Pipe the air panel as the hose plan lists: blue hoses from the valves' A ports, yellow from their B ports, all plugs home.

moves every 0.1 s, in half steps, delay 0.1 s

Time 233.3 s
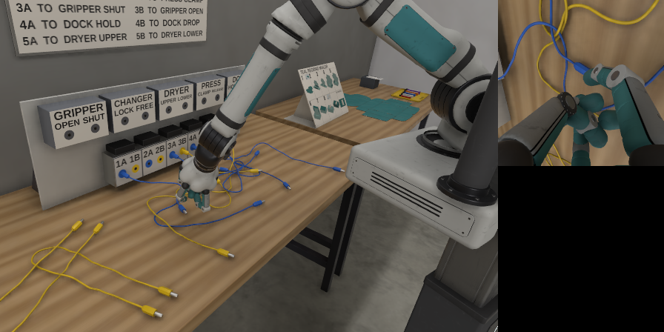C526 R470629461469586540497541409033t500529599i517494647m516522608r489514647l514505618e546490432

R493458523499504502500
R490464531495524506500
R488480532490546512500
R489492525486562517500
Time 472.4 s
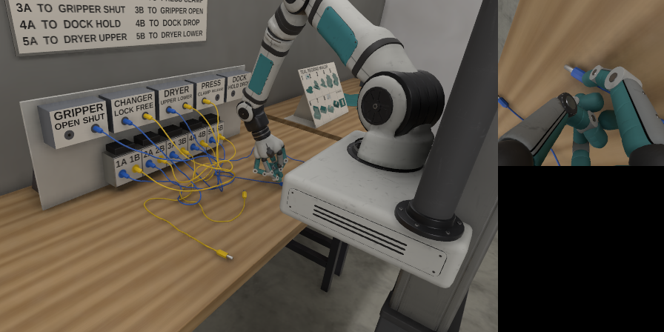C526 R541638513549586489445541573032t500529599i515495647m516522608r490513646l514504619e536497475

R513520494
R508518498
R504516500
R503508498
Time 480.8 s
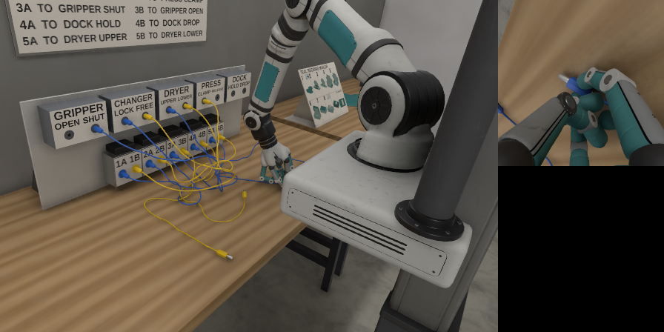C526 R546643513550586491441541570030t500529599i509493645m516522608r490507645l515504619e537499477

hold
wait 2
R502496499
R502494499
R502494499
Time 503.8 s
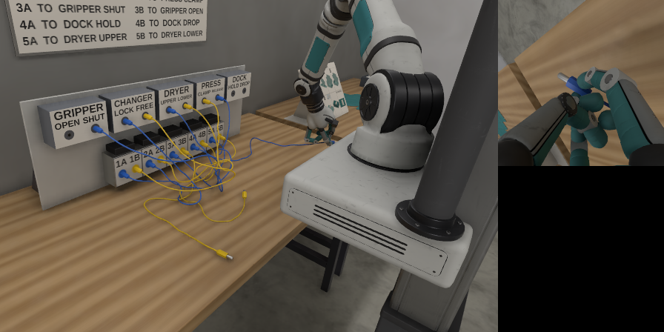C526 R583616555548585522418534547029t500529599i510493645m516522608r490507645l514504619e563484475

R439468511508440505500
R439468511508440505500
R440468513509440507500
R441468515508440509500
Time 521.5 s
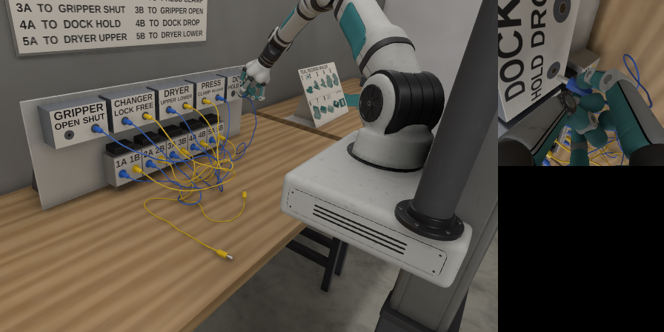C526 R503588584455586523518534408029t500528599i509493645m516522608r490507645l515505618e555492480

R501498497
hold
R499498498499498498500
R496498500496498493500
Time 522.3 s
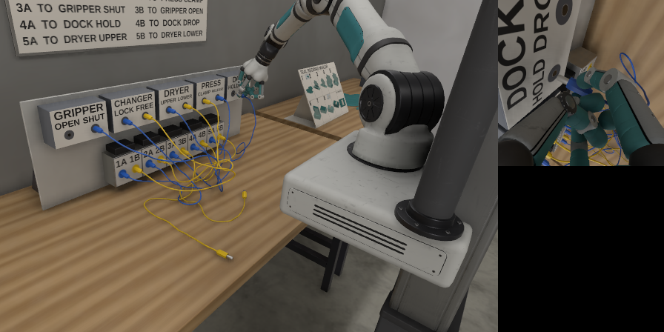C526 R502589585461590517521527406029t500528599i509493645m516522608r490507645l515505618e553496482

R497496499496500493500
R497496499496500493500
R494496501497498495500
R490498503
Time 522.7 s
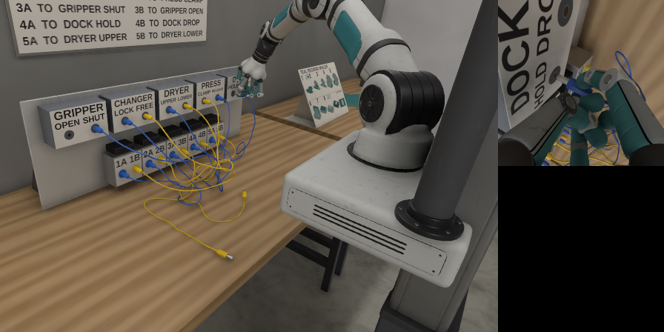C526 R501589585465593514523523406030t500529598i509493645m516522608r490507645l515505619e551500483

R491498505
hold
R501498497
hold
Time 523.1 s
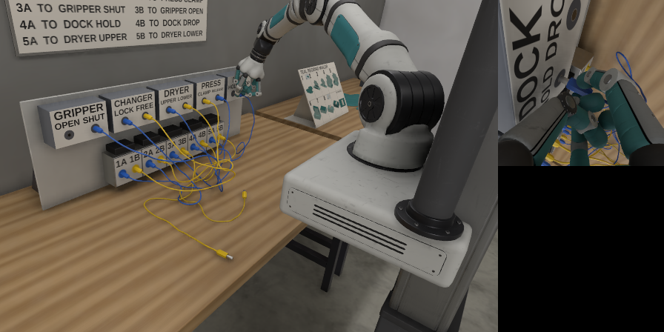C526 R500589586465593514524523406029t500529598i509493645m516522608r490507645l515505619e550501484

hold
Ri483510487r514486487
hold
hold
hold
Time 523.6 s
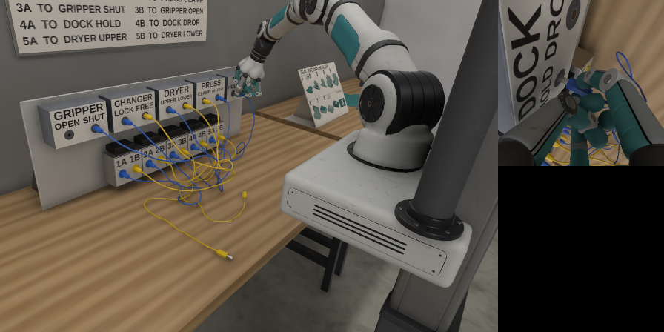C526 R500589586465593514524523406030t500529598i509492645m516522608r490507645l515505619e550501484

Rr515487487
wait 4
R491494505500502500500
R481492511500504500500
R483494510
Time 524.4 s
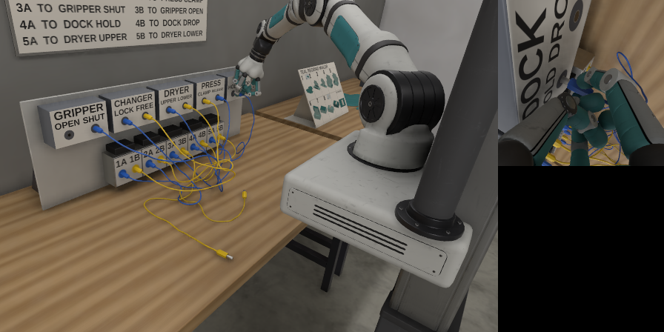C526 R499588587466593514522523405030t500529598i511495645m516522608r493510645l515505619e550504485

R487496506501502502500
hold
R494500501
R499502498
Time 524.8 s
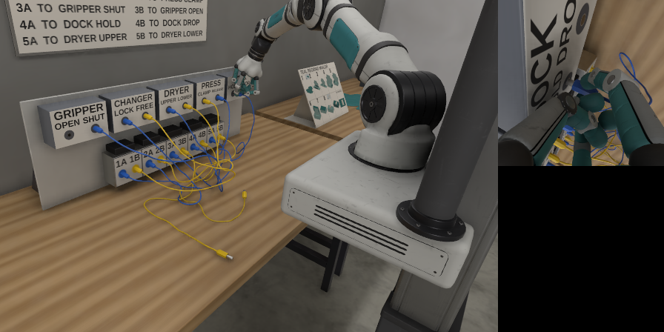C526 R498588588466593514522522405030t500529598i512496646m516522608r494512645l515505619e549505485

R501502495
hold
R498500497
hold
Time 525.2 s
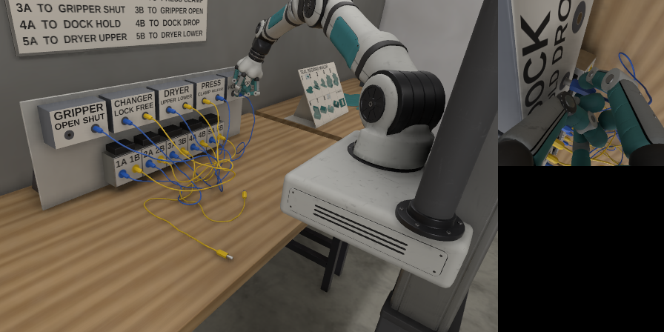C526 R499589587466593514521523405030t500529598i511494645m516522608r493510645l515505619e550503485

hold
R499496498499502498500
R501494497500506496500
R500496496500504496500
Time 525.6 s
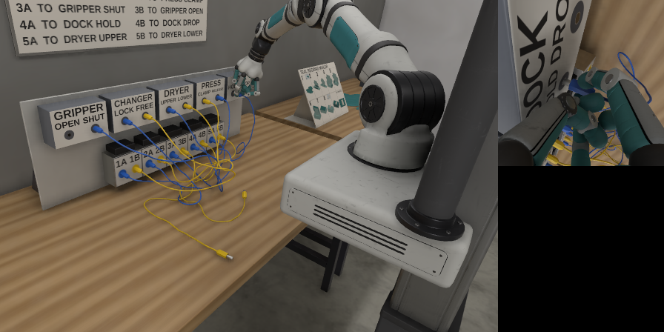C526 R499589587468594515520522404029t500529598i510493645m516522608r492509645l515505619e549503484

hold
R501496497
hold
Ri489508495r509491495
Ri483510487r513485487
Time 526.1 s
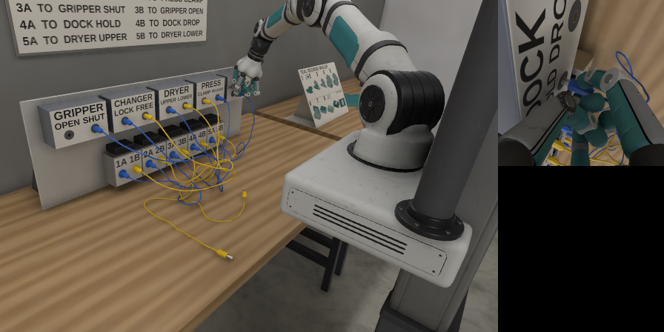C526 R499589587468594514520521404029t500528598i510493645m516522608r492509645l515505618e549503484

Ri482510486r513485486
hold
Ri483510487
hold
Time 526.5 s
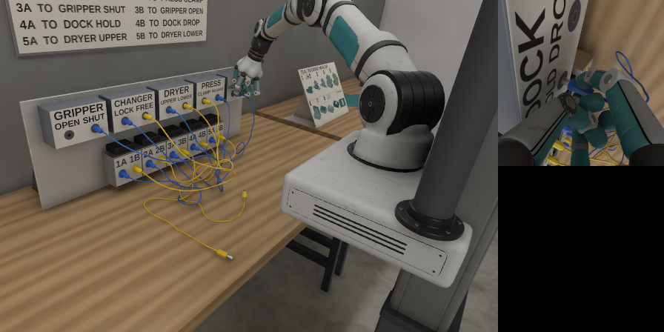C526 R499589587468594514520521404029t500529599i509493645m516522608r491508645l515505618e549503484

hold
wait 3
R490494506
R480492514
R481494511
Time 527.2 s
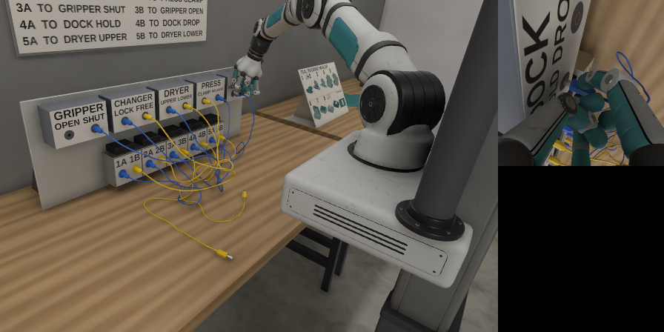C526 R498588588469594514520521404030t500529598i511496645m516522608r494512645l515506618e548506485

R483496510l501499498
Rl501497497
R487498506l501495497
R491500501l500494497
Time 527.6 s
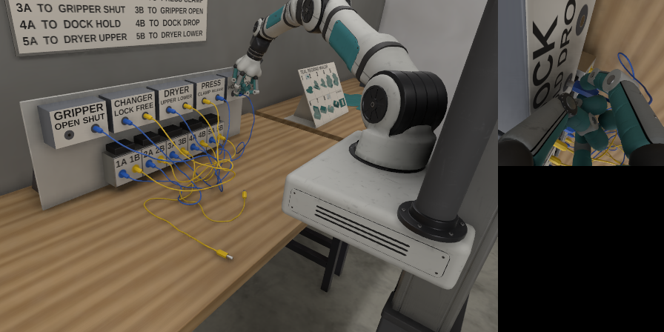C526 R498588588468594515520522404031t500529597i512496645m516522608r495513645l516507616e548506485

R498500497l500493498
R496500498l500493500
hold
hold
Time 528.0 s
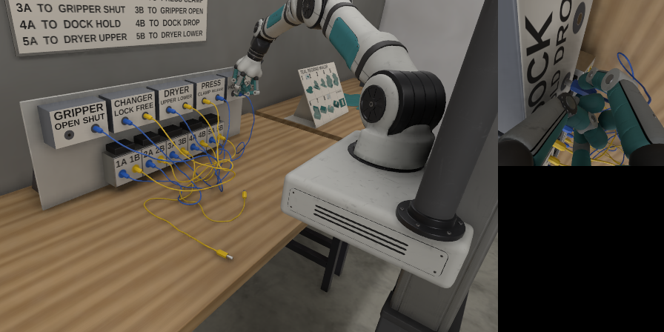C526 R498588588468594515520522405030t500528598i511494645m516522608r493511645l515503617e549504485

R497498499
R503496498
hold
Rl501506499
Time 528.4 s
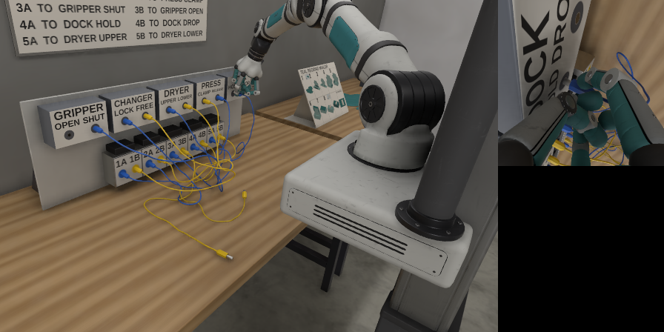C526 R499588587468594515520522405030t500528599i510493645m516522608r492510644l515500617e549503484

Rl502511499
Rl502512498
Ri490507495r507491497l501504498
Ri483509487r512485487l501498498
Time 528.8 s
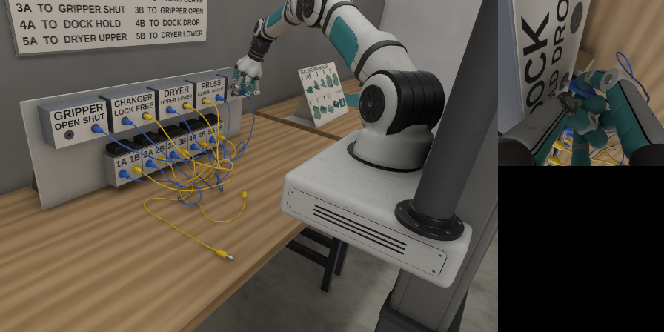C526 R499588587468594514520521404030t500529597i510493645m516522608r492510645l515509619e549503484

Rr512484486l501496498
Ri482509486r512484486
Ri483510487
hold
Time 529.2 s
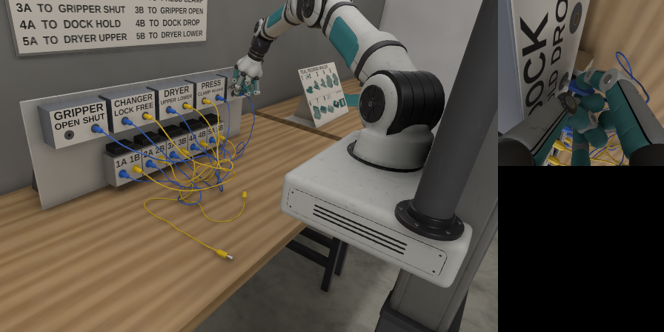C526 R499588587468594514520521404030t500528599i509493645m516522608r492510645l515505619e549503484

hold
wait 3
R490494506
R482492513
R481492511
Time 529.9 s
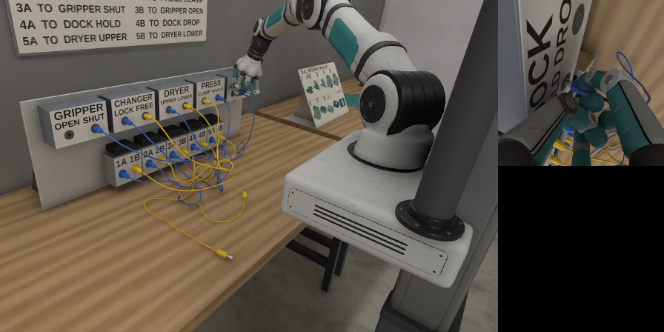C526 R498588588469594514520521404031t500529598i510495645m516522608r494512645l515507619e549506485

R485494509501500502500l502498496
Rl502495495
R487496506l502493494
R492498502l502491495
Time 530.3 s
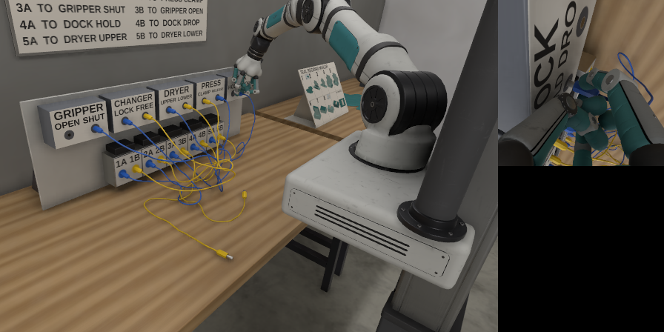C526 R498588588468594514520522405031t500529597i511495645m516522608r495513645l516507615e549506485

R496498498l502490496
R496498498l502490498
hold
hold
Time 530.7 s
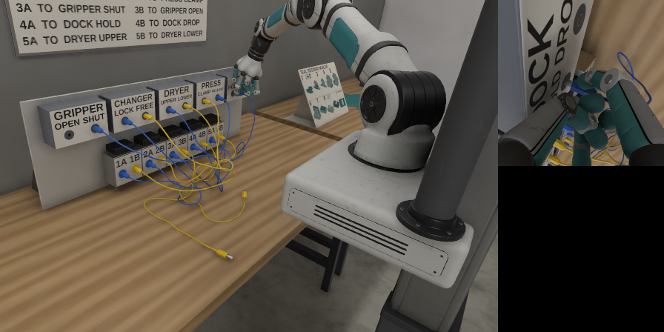C526 R499588588467593515520522405030t500529598i510493645m516522608r493511645l516502616e549504485

hold
R496498500502500503500
R499498498505500509500
R499498498506502510500
R497498499508502509500l500511501
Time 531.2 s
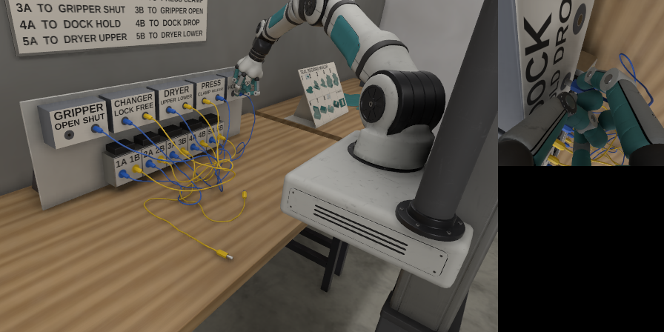C526 R499588588463591517519526405030t500528599i509493645m516522608r494511645l516497616e551500483

R493496500l501512502
R488496500l500510501
R489496502l501502498
R490494503r509481487l501499497
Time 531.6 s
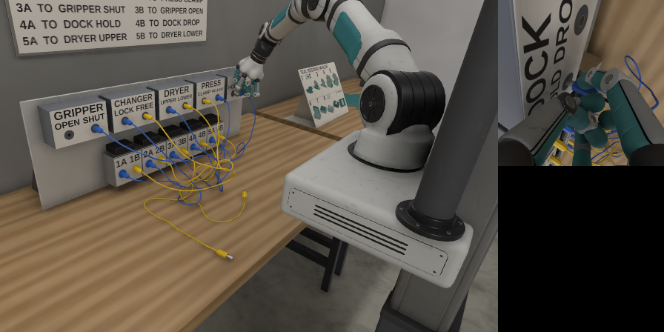C526 R498588588461590520518529406031t500529598i510494645m516522608r495512645l515506620e551500483

R493496504501500502500r508481487
R493498504
R492500502
R491500501
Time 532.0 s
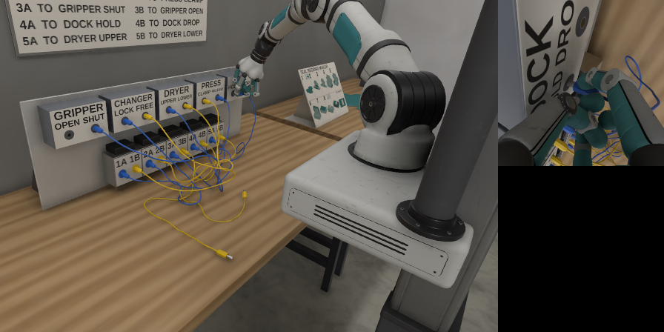C526 R498588589461590520518528406031t500529598i510494645m516522608r496513645l515505619e551500483

R490500499
R489498497
R492496498
R493496500
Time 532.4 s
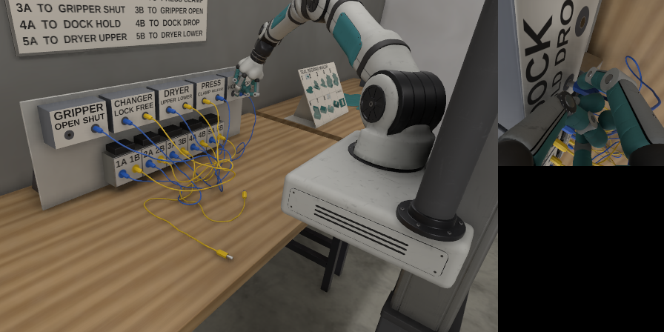C526 R498588588461590520518529406030t500528598i510493645m516522608r496513644l515505619e551500483

R498498497
R501498495
R501498495
hold
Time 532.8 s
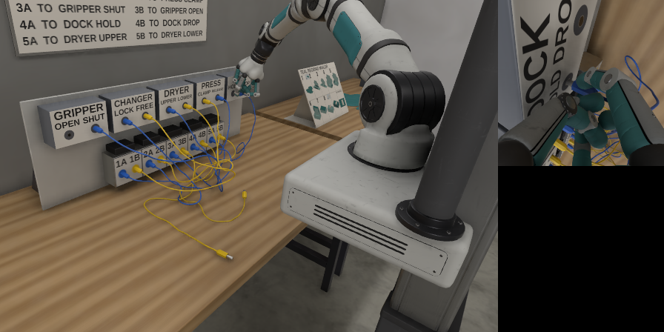C526 R499588588461590520518529406030t500529598i509492644m516522608r494511644l515505619e551499483

hold
hold
R497498495
R496498493
R496498493
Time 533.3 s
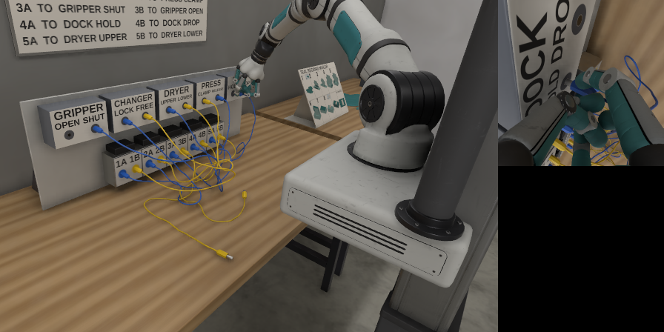C526 R499588587461590520518529406030t500528599i508492644m516522608r493510644l515505619e551498482

R494500494
R494498494
hold
hold
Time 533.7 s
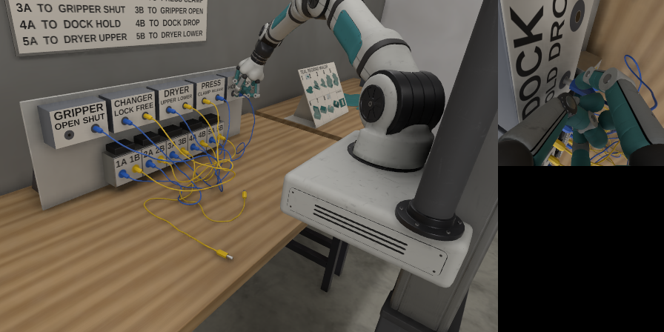C526 R499589587461590520518529406030t500529598i508492644m516522608r492510644l515505619e551498482

hold
R493498500
R489496502
R486496504
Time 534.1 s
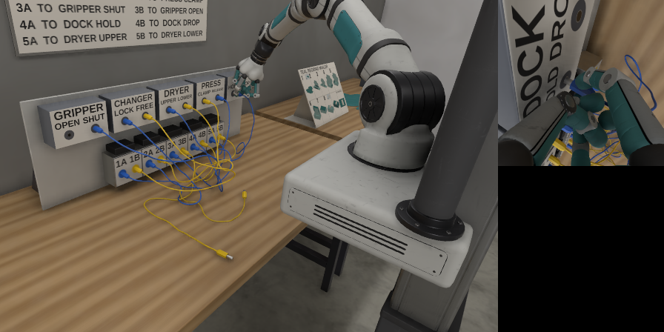C526 R498589587461590520518529406030t500528599i509492644m516522608r492510645l515505618e551498482

R484496505
R484498505
hold
hold
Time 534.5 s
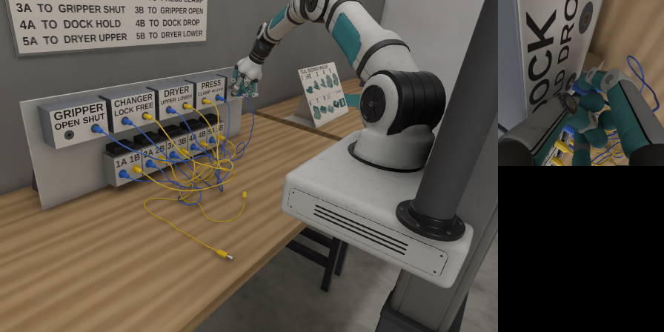C526 R497588588461590520518529406030t500529598i510494644m516522608r493512645l515505619e550500483

R491498501l502501496
R496500498l503501494
R501500495l503501493
R501500495l502501496
Rr511484487l501500499
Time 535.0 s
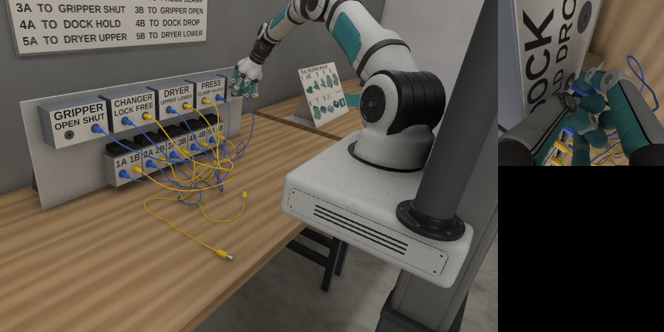C526 R497589588461590520518529406030t500529598i509493644m516522608r492510645l516505616e551499483

Ri484510488l501500500
hold
Ri500502497r501499497l501500499
Ri509497500r494508500
Ri509497500
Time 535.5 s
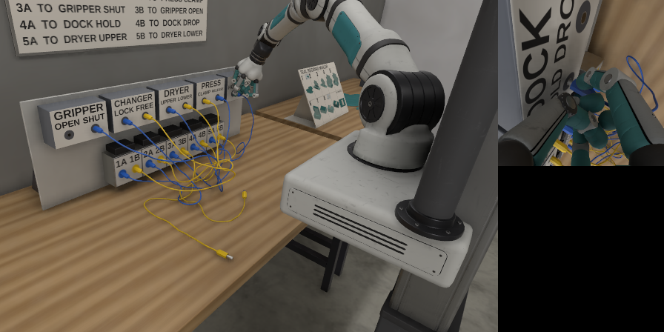C526 R497589588461590520518529406031t500529598i510492644m516522608r491511644l515505619e550499483

Ri509496500r494508499
Ri509498501r497504501
Ri504502502r500500502
Ri501503503r502498503l501501498
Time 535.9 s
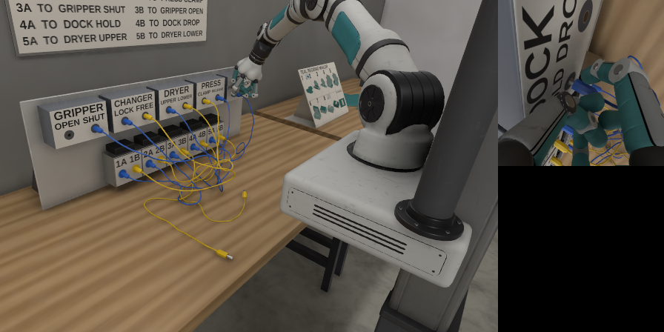C526 R497589588460590520518529406037t500528599i521490644m516522608r485519645l515504619e551499483

Ri498503502
Ri498502501
hold
Ri499501500
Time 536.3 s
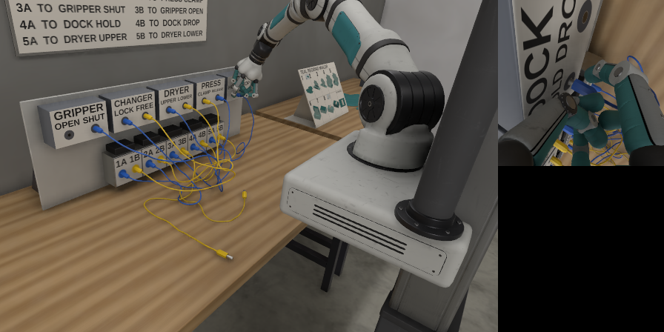C526 R497589588460590520518529406035t500529598i520493646m516522608r488516646l515505619e551499483

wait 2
R513500490502498503500
R524502481504496507500
R527500479505496509500
R522500482507498508500
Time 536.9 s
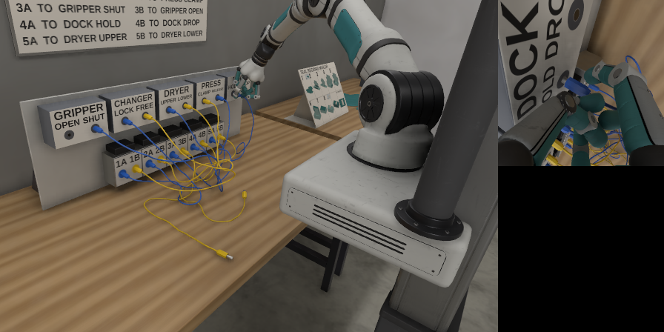C526 R501589585456587521518532407035t500529598i519493646m516522608r488516646l515505619e553494481

R514500489
hold
hold
hold
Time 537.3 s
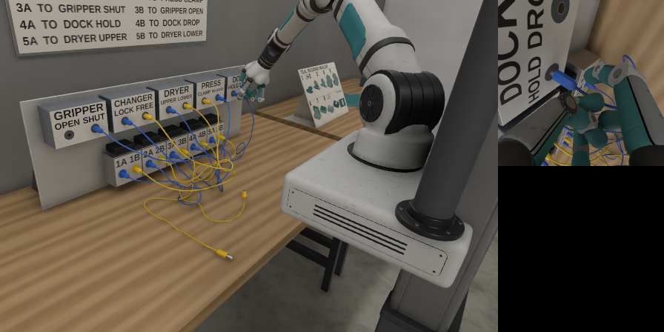C526 R503590584455586523518534408035t500529598i519493646m516522608r488516646l515505619e555492480

Ri491504500r506492500
Ri487505496r508489496
Ri486505495r509488495
Ri484505492r510487492
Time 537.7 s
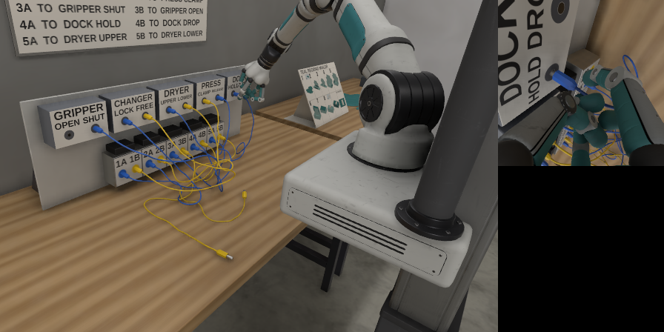C526 R502590584455586523518534408029t500528599i511497645m516522608r493509645l515505618e555492480

hold
hold
hold
hold
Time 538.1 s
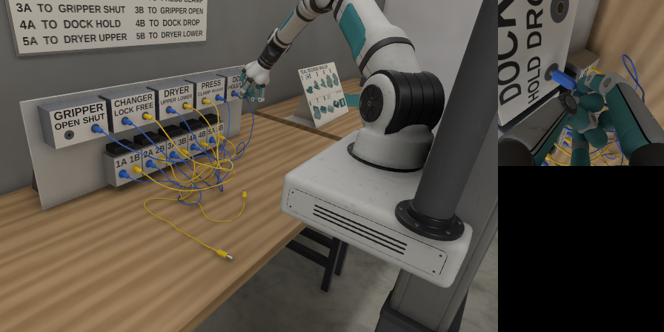C526 R503590584455586523518534408027t500529598i507497644m516522608r494506645l515505619e555492480

hold
R493496504
R486496508
R483494510
R479494512
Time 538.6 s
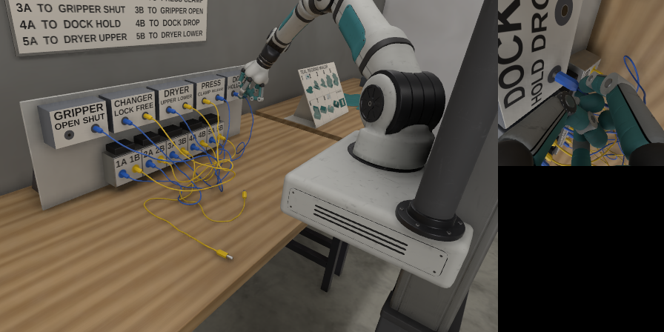C526 R501589585455586523518534408028t500528599i509500645m516522608r496509645l515505618e554494481

R478494513
R478494513501500502500i479500487r507481487
R479494512i478498486r505479486
R481496511
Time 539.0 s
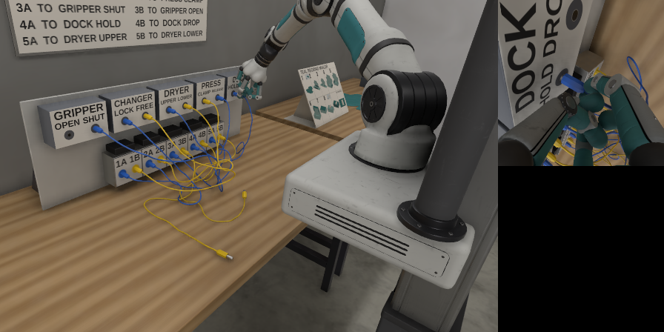C526 R499589586455587522518533407029t500529598i511502645m516522608r497511645l515505619e553497482

R486496511
R486496511
R485498509
R485498507
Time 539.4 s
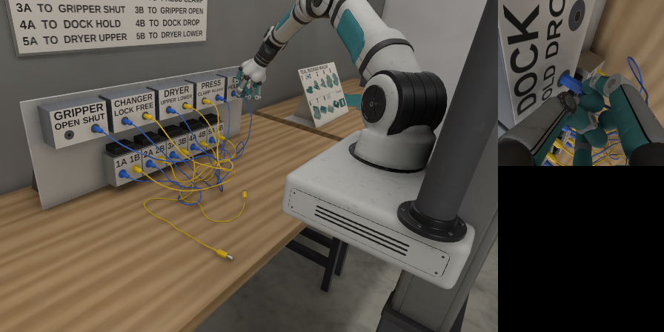C526 R499589587455587522518533407029t500528599i510502644m516522608r497511645l515505618e553497482

R494500501
R501500495
R505500492
R506498494
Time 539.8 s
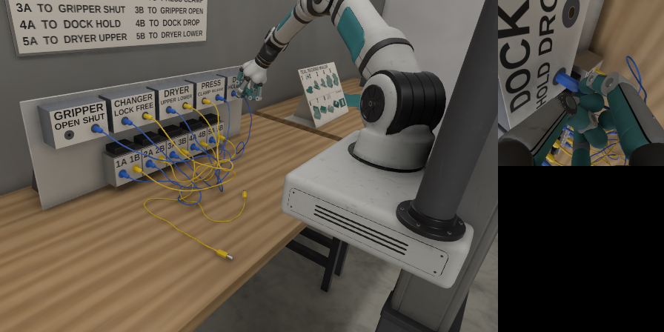C526 R501590585455586522518533408028t500529598i507497643m516522608r494507644l515505619e554495481

R502496496
hold
hold
Ri510500504r498508503
hold
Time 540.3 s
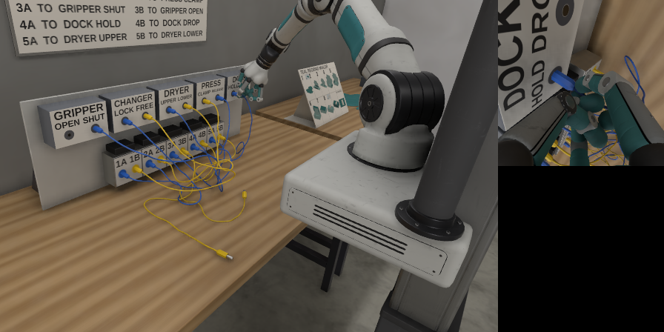C526 R501590585455586523518534408028t500528599i506496643m516522608r493506644l515505618e554494481

hold
hold
hold
hold
hold
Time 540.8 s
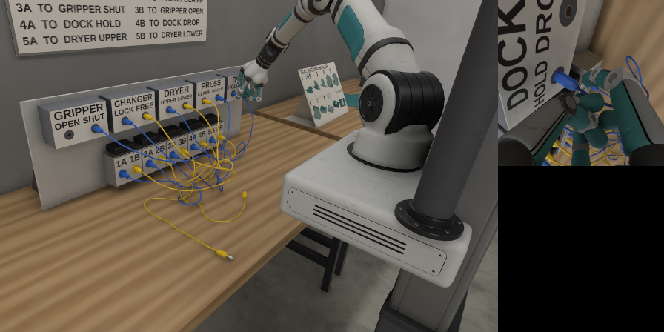C526 R501590585455586523518534408032t500529598i515495647m516522608r490512646l515505619e554494481

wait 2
R522494482
R544488464500502500500
R564480447496516505500
R576480433488530512500
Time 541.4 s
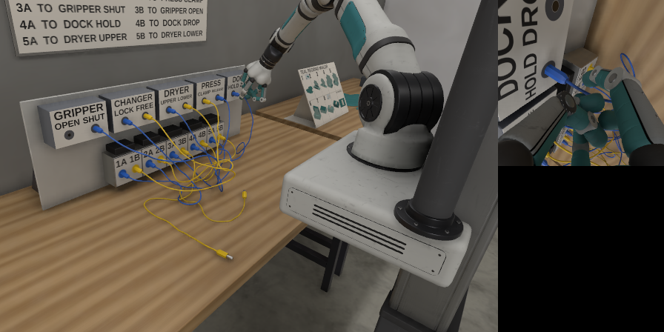C526 R507588580455586524516534407032t500528598i515495647m516522608r490512646l515505618e558485476

R569486417483546518500
R548498406480558521500
R517510396477560521500
R491520391476558519500
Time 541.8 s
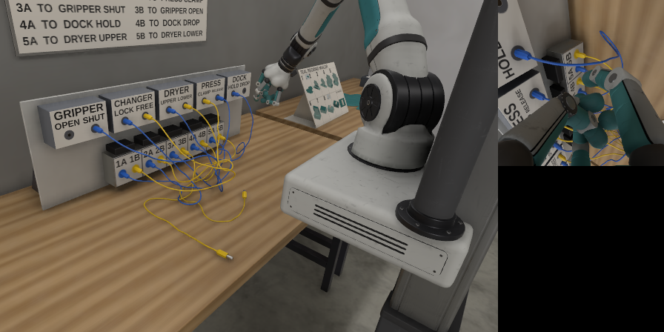C526 R520587562453583530476521405032t500529598i515495647m516522608r490512646l515505619e564471462

R476524391477556516500
R473526393478556513500
R473526393478556511500
R473526393479556508500
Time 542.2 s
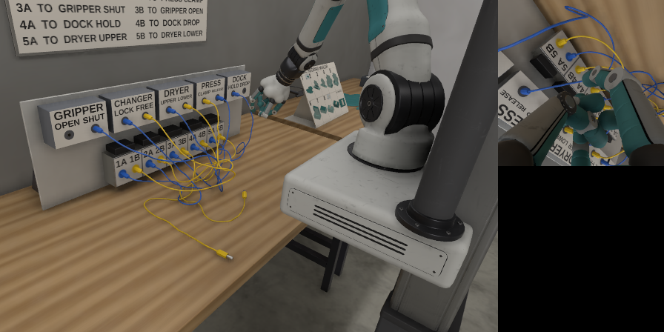C526 R514593536459583537431498427032t500528599i515495647m516522608r490512646l515505618e560463450

R474524394480556505500
R472524395480556502500
R474526399483552499500
R475528401485550498500
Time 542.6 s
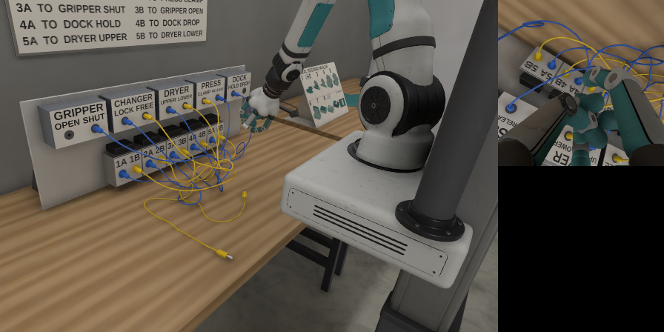C526 R509599513474588540408489463032t500529598i515495647m516522608r490512646l515505619e554459440

R475528401484550496500
R473528397482550494500
R472528395481550492500
R472528395482552490500
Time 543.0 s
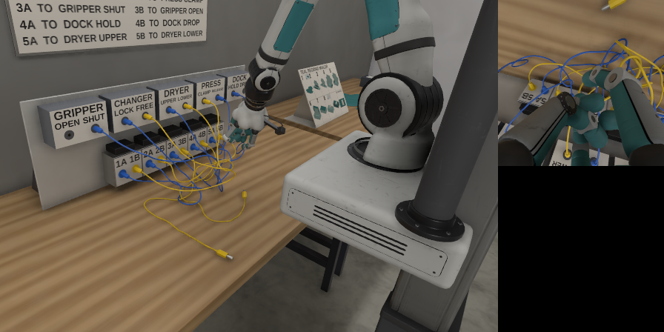C526 R503605490493593535400491503032t500528599i515495647m516522608r490512646l515505618e546459433

R473528397483552487500
R473528397483550487500
R471528398483550487500
R471528398484550484500
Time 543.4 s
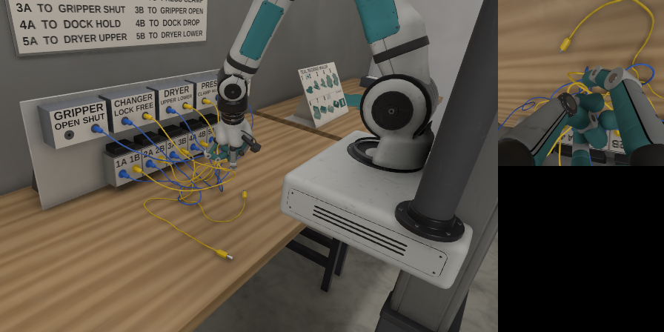C526 R498610470512596525407502537032t500529598i515495647m516522608r490512646l515505619e534463428

R472528400482548483500
R472526403482544483500
R472526403482542483500
R472530403482538483500
